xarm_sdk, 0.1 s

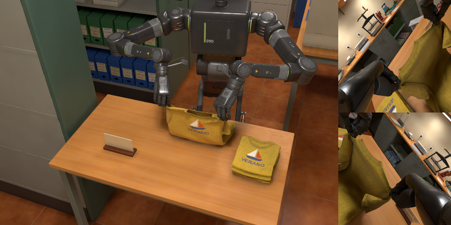R 446 -189 224, 1 -4 -100, 97 26 0, 0, tips 13 47 121, 22 50 125, 3 46 124, -13 46 122, -28 49 109. L 490 68 224, 2 3 -100, -84 55 0, 0, tips 13 -39 125, 23 -49 125, 2 -51 127, -13 -47 122, -28 -49 110. Base. Camera 1717 157 1260, -75 -20 -64, -22 98 -5
right.set_servo_cartesian([445.9, -189.4, 223.8, 180.0, 2.2, 105.1])
right.set_gripper_position(0)
right.move_thumb(13.1, 47.0, 121.4)
right.move_index(22.3, 49.6, 125.5)
right.move_middle(3.2, 45.7, 123.8)
right.move_ring(-12.9, 46.5, 121.9)
right.move_little(-27.9, 49.0, 109.1)
left.set_servo_cartesian([489.7, 68.5, 224.0, 179.9, 2.0, -123.1])
left.set_gripper_position(0)
left.move_thumb(12.9, -39.0, 124.7)
left.move_index(23.0, -49.4, 125.4)
left.move_middle(2.3, -51.3, 127.4)
left.move_ring(-12.6, -47.1, 121.7)
left.move_little(-27.8, -48.5, 109.5)
base.move(0.0, 0.0, 0.0)

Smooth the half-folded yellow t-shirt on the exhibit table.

right.set_servo_cartesian([461.2, -192.2, 221.6, 179.1, 2.4, 104.6])
right.set_gripper_position(1)
right.move_thumb(21.1, 80.5, 99.5)
right.move_index(17.6, 22.8, 110.8)
right.move_middle(5.5, 36.0, 118.3)
right.move_little(-27.9, 48.9, 109.1)
left.set_servo_cartesian([505.9, 65.6, 221.9, 180.2, 2.2, -123.1])
left.move_thumb(17.6, -62.2, 115.5)
left.move_index(19.7, -35.5, 119.4)
left.move_middle(4.3, -40.6, 121.5)
left.move_ring(-12.6, -47.9, 121.8)
